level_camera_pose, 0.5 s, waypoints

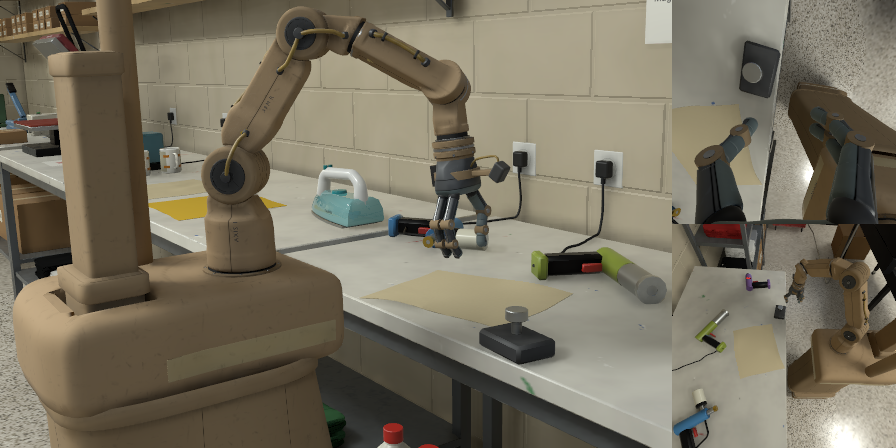R 179 276 1162, 11 99 -7, -72 4 -69, 53, tips 0 -35 122, 10 33 123, -10 33 123. Camera 445, -1 20 98, 100 4 0
R545569540511599493428504431053t500500500i500500500m500500500

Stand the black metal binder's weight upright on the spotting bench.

R558582542527596495481500402054i500501500m500501500
